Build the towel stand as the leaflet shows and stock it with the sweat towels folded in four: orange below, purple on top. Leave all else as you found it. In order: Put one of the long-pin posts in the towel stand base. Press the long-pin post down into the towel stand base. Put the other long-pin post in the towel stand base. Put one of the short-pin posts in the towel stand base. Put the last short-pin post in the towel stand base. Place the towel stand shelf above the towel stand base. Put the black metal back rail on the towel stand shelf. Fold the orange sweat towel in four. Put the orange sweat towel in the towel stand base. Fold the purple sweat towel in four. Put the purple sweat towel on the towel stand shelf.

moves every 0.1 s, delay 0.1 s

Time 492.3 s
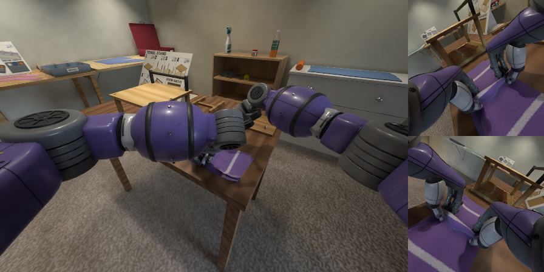C535 R511587362489598486409495541003t515536625i521553626m504556625r488554622e570540294 L498587343509598515568505427008t515465625i521441626m504443626r488446622e439537298 E500535

Ri500494499m500495500r500494500 Li500506500m500505500r500506500
Rt500504500m499497500 Lt500495500i500506500
Rt500508498i499495498m500498499 Li500507499m500505500
Rt501513496i499492497m500497498 Li500505498m500502499
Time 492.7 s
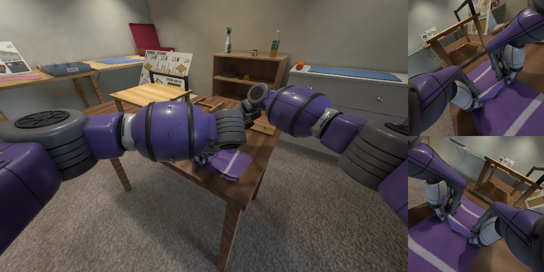C535 R511586362488598487409495541000t515536626i522551626m504553626r488548622e570540294 L498587343509598515568505427002t515463625i521446627m504447626r488452622e439537298 E500535

Rt501515495i499491497m500496498 Lt500489497i500508498m500504499
Lt501484495i499509497m500505498
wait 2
R502502501t501516494i498489496m501495498 L500501499t501483494i499511496
R501500501t502523491i497486494m501493497 L500499500t502476491i499514495m500507497
